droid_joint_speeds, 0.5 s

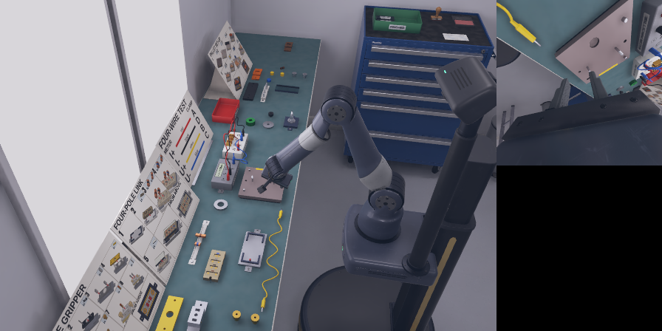R joints 6 38 105 -51 42 -38, 449 -155 103, 6 -53 -85, 95 -23 21, 39. Torso joints 458. Base. Camera 306 1166 1335, 14 -74 -65, -98 -19 0

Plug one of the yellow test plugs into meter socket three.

[-0.59, 0.22, 0.12, -0.21, 0.40, 0.21, 0.64, 0.000, 0.000, 0.000, 0.000]
